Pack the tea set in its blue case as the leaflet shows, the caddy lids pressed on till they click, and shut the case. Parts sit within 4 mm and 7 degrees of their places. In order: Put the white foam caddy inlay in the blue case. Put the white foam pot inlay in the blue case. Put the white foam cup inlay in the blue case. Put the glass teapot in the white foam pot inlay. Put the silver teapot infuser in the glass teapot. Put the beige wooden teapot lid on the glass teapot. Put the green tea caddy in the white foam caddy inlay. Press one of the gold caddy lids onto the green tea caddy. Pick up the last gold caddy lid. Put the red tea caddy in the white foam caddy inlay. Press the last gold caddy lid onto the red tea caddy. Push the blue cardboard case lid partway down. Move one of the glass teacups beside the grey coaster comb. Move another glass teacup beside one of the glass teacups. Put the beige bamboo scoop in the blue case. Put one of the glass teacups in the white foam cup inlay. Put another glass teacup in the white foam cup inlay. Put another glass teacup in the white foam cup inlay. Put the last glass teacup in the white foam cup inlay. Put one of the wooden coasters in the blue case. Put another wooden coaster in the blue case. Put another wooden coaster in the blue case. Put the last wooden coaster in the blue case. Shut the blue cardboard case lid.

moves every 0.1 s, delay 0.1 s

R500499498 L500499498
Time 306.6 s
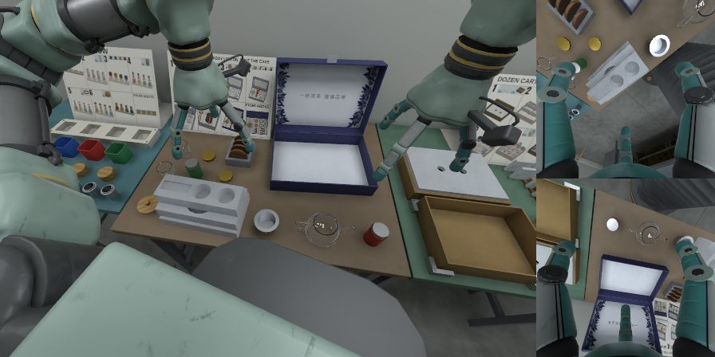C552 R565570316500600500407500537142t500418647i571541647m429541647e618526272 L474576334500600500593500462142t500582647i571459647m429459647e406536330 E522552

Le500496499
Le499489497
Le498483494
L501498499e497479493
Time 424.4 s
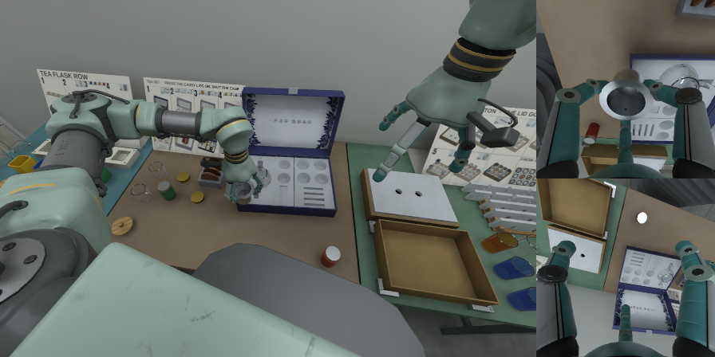C552 R565571316500600500407500537142t500418647i571541647m429541647e618526272 L484635341501600497457503590051t500535646i528484646m472484646e414567335 E522552

L515498546498500498500
L515498546
L515498545499500499500
L514502541499500499500
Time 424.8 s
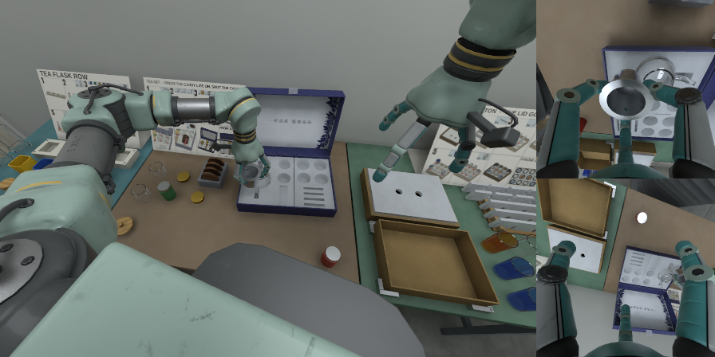C552 R565571316500600500407500537142t500418647i571541647m429541647e618526272 L489635357503600494457506590051t500535646i528484646m472484646e421566338 E522552

L512506534499500499500
L508510522
L504512510500500499500
L501509502
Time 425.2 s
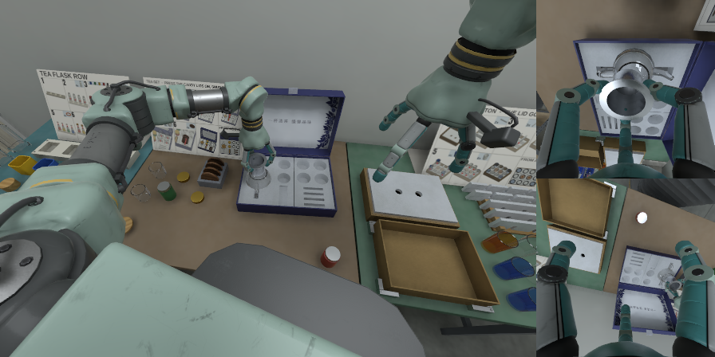C552 R565571316500600500407500537142t500418647i571541647m429541647e618526272 L493637369504600492457509590051t500535646i528484646m472484646e429567340 E522552

hold
L500500499m508503498
Li492503498
hold
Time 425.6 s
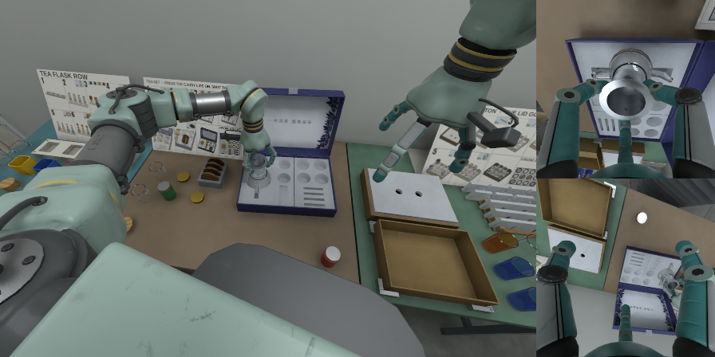C552 R565571316500600500407500537142t500418647i571541647m429541647e618526272 L493639370504600492457509590051t500535646i528484646m472483646e430568340 E522552

hold
L500500499
L500502499
L501504500
L501505500
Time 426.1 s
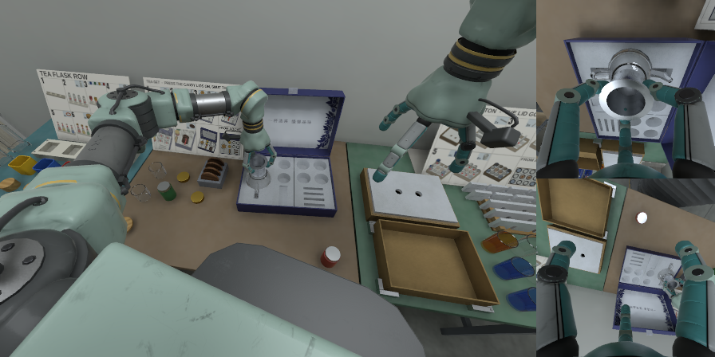C552 R565571316500600500407500537142t500418647i571541647m429541647e618526272 L493640370504600492457509590051t500535646i528483646m472483646e430568340 E522552

L501506500
L500506499
L500506499
L500506498
